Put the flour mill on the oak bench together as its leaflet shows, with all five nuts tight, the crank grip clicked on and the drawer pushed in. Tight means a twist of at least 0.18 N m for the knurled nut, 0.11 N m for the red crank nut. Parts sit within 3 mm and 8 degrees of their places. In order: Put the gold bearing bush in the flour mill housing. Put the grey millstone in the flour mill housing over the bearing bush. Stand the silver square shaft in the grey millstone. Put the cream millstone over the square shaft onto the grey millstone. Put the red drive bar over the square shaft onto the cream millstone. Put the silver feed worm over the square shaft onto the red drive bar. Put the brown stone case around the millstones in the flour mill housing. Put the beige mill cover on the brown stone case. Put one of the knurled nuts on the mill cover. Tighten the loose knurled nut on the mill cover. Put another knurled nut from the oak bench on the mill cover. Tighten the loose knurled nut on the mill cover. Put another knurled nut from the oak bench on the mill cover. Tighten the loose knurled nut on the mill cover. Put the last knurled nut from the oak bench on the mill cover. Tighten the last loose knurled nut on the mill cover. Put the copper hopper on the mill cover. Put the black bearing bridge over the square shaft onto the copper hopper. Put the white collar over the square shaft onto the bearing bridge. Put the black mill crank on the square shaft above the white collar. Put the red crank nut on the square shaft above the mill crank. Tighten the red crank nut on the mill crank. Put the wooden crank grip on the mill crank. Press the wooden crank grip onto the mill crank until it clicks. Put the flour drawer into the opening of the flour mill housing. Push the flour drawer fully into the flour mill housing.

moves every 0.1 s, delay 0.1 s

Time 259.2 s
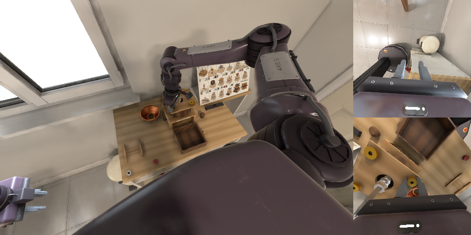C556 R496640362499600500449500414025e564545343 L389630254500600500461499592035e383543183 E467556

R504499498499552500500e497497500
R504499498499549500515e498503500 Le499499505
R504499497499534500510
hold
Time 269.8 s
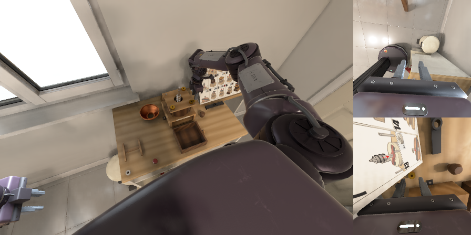C556 R532664407500600500525500403036e554559344 L389628254500600501461499592035e382543183 E467556

hold
hold
hold
R500504499
R499510499
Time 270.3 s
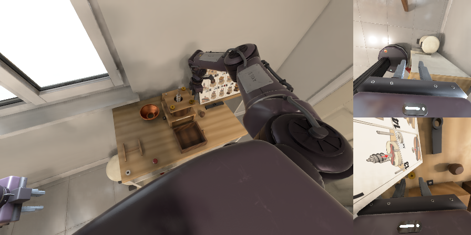C556 R532665407500600500525500403036e553560344 L389628254500600501461499592035e382543183 E467556

R499517499
R500520499
R501518498
R501514498
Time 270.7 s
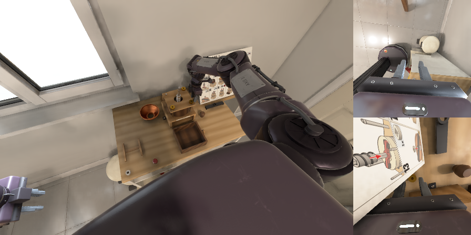C556 R531672407500600499525499403036e549565343 L389628254500600501461499592035e382543183 E467556

R501509498501500500500
R501505498
hold
R500500498
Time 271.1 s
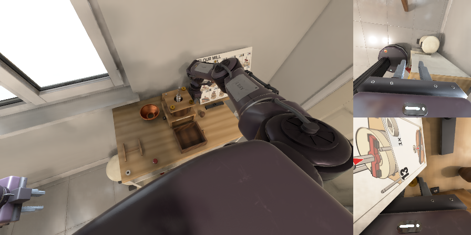C556 R532677408500600500525500403036e546570342 L389628254500600501461499592035e382543183 E467556

hold
R501499497500500500477
hold
hold
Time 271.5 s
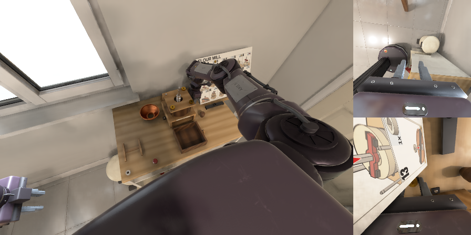C556 R531677407500600500525500403036e546570342 L389628254500600501461499592035e382543183 E467556

hold
hold
hold
hold
hold
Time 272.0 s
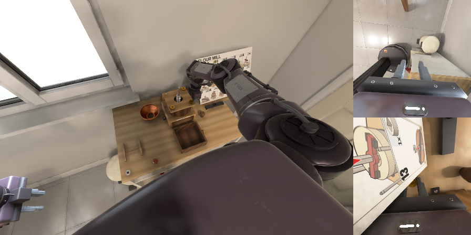C556 R532677407500600500525500403025e546570342 L389628254500600501461499592035e382543183 E467556

hold
hold
R500498497
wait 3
R501492497
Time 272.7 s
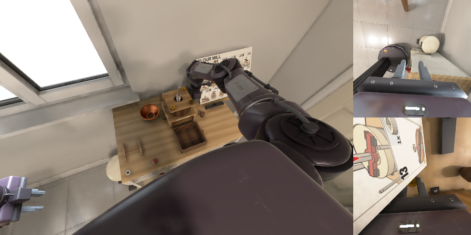C556 R531677407500600500525500403025e546570342 L389628254500600501461499592035e382543183 E467556

R501484497
R502475498
R501468498500499500500
R501464498500495500500
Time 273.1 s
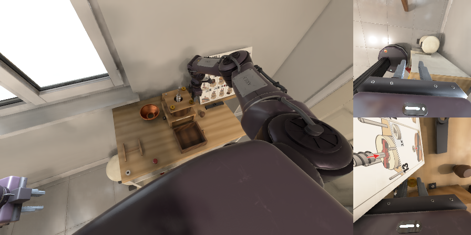C556 R531669407500600500525500403025e551564343 L389628254500600500461499592035e382543183 E467556

R500463498500490500500
R500464498499483500500
R500466498499476500500
R499469498500473500500
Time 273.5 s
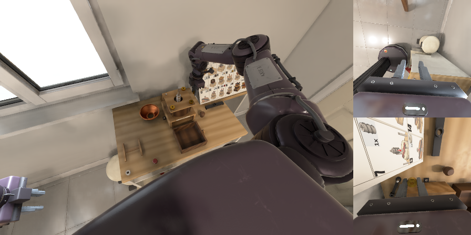C556 R531653407500600500545500411025e558553344 L389628254500600501461499592035e382543183 E467556

R498472497500472500500e503488500
R496474496500472500500e502491500
R494476495500473500500
R490478495500473500500
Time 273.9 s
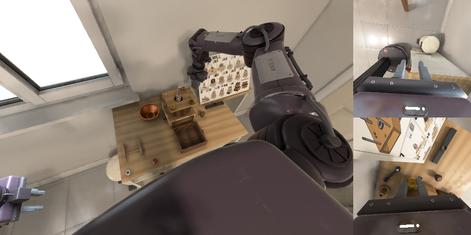C556 R530641406500600500578500438025e561546343 L389628254500600501461499592035e382543183 E467556

R489481494500472500500
R486482493500472500500
R485484491500473500500
R484486491500473500500
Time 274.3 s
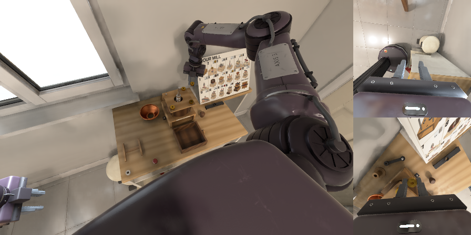C556 R524633404500600500597500476025e561540343 L389628254500600500461499592035e382543183 E467556

R484488492500472500500
R483491491500472500500
R481492491500473501500
R481494491500473501500
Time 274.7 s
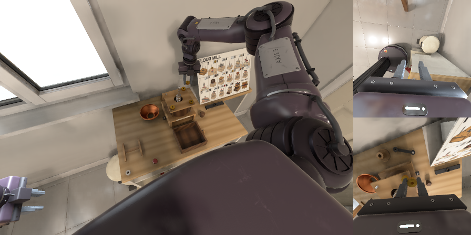C556 R516629400500600500598500519025e558536342 L389628254500600501461499592035e382543183 E467556

R481495490500473500500
R481496490500473500500
R480496490500472500500
R479497490500472500500e486501501
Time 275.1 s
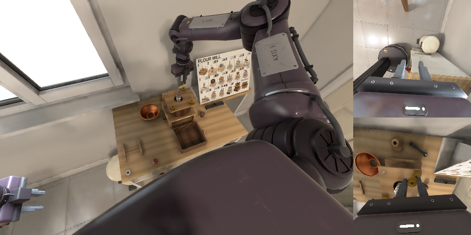C556 R506627396500600500578500563025e553532342 L389628254500600501461499592035e382543183 E467556

R478497489500473500500e487506502
R478499489500473501500e485501501
R476500489500473501500e480497500
R475502488500474500500e479501500
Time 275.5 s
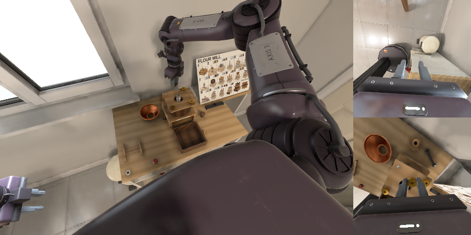C556 R497626392500600500549500587025e549532343 L389628254500600501461499592035e382543183 E467556

R476505488500475500500e480507501
R481511490500481500500e483510501
R487515493500488500500
R494514496500494501500
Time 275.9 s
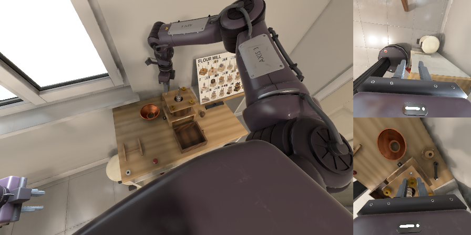C556 R487630388500600500518500598025e543534343 L389628254500600501461499592035e383543183 E467556

R500510499
R502505499
R502501499
hold
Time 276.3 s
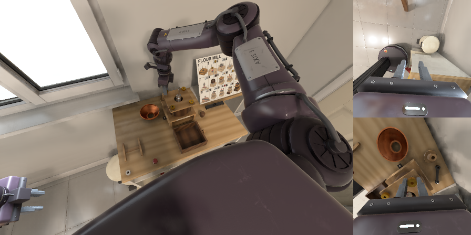C556 R486634388499600500515501599025e541536343 L389628254500600501461499592035e382543183 E467556

hold
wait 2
R502500500
hold
hold
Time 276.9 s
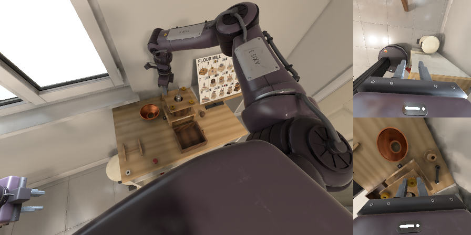C556 R486634388500600500515501599025e541536343 L389628254500600501461499592035e382543183 E467556

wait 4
R501502500501500499500
R501506500
R501507499
R501505499
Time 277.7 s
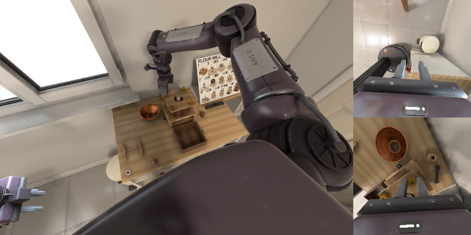C556 R486636388501600500515500599025e540537343 L389628254500600501461499592035e383543183 E467556

R501503499
hold
hold
hold
hold
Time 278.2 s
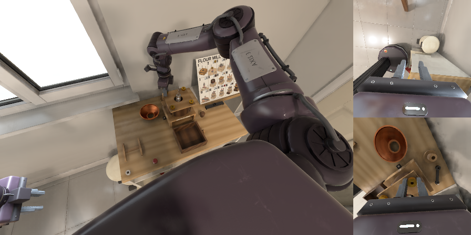C556 R486637388501600500515499599025e539538343 L389628254500600501461499592035e382543183 E467556

R501500500500521500500
R501500500500543500500
R502500500500550500500
R502500500500550500500
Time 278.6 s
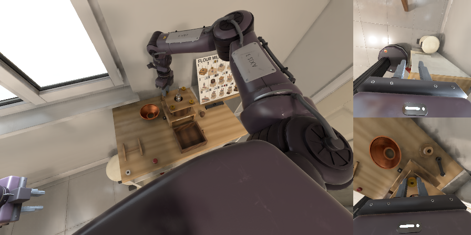C556 R486637388501600500554499584025e540540344 L389628255500600501461499592035e382543183 E467556

R502500500500550500500
R502500500500550501500
R503500500500550501500e500505500
R503500500500550500500
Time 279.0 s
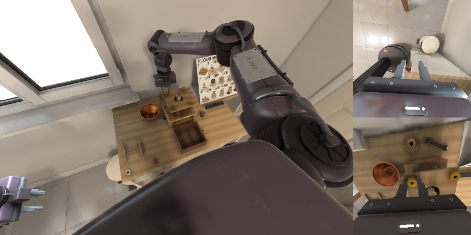C556 R486637388500600500597500523025e542545344 L389628255500600501461499592035e382543183 E467556

R503500500500550500500e498502500
R503500499500550500500
R503500499500549500500e498500500
R503500499500550500500
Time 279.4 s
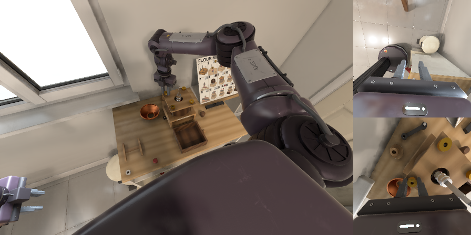C556 R486637388500600500586500448025e543546345 L389627255500600501461499592035e383543183 E467556

R503499499500550500500e498500500
R504499499500550500500
R503499498500550499500e497500501
R503499498500550500500e495497499
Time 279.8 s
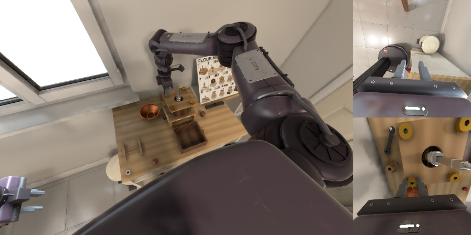C556 R486637388499600500525500403025e544546344 L389628254500600501461499592035e383543182 E467556

R503499498500549500500e496498500
R503499498500549500500
R503499498500550500500e496502499
R503499497500550500500
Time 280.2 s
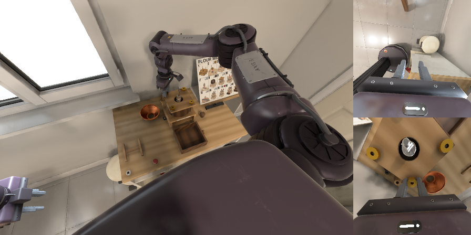C556 R486638388499600501451500413025e544547344 L389629254500600501461499592035e383543182 E467556

R502499497500550500500e493500500
R502499497499550500500 Le499499504
R502499497499549500500e493501499
R502499497499546500514
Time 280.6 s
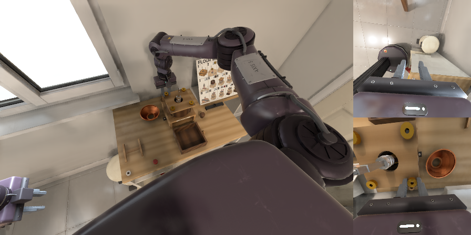C556 R486638388500600501404500472025e544547344 L389629254500600500461500592035e382542182 E467556

R502499497499532500510
hold
R502499497500483500500e494495499
R501499498500458500500
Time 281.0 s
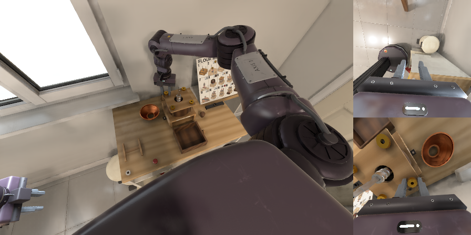C556 R486638387500600501400500506036e544547344 L389628254500600501461499592035e383543182 E467556

R500498499500448500500
R501499500500447500500e493490499
R501500500500446500500
R501499499500446500500
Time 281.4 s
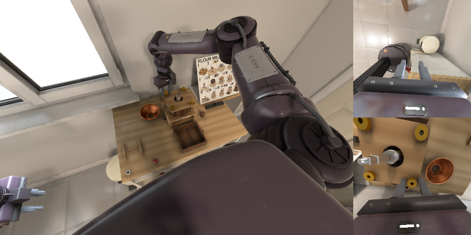C556 R486637388500600501425501433035e542543344 L389628254500600501461499592035e382543183 E467556

R501499498500447500500
R501499498500447500500
R502499499500447500500e493498499
R502500499500447500500
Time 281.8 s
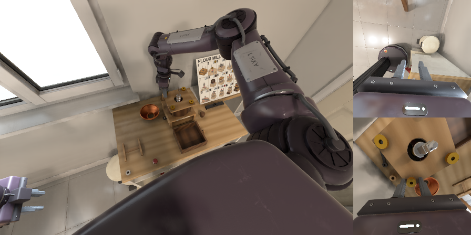C556 R486637388500600500499500400035e541539344 L389628254500600501461499592035e382543183 E467556

R502500500500447500500e495503500
R501499500501446500500e498506501
R502500499500446500500
R501499499500447500500e493500499
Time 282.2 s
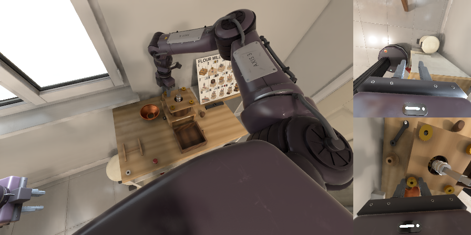C556 R486638388500600500573500432035e541540344 L389628254500600501461499592035e382543183 E467556

R501499499500447500500e497504500
R502499499500447500500
R502499499500447500500e497501500
R501500499500446500500e497504500
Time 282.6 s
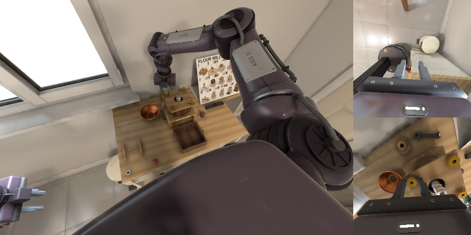C556 R486637388501600500600499507035e540539344 L389628254500600501461499592035e382543183 E467556

R502500499500446500500
R501499499500447500500e495499499
R501498499500447500500e497503500
R502499500500447500500
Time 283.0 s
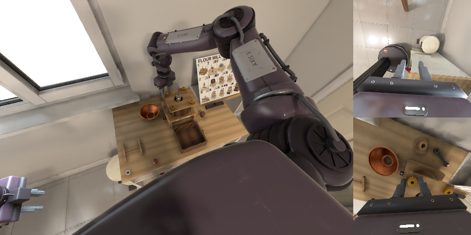C556 R486637388501600500554499584035e540538343 L389628254500600501461499592035e383543183 E467556

R502500500500447500500e497501500
R501500499500446501500e498506501
R502500499499446500500
R502499500500450500476e496503500
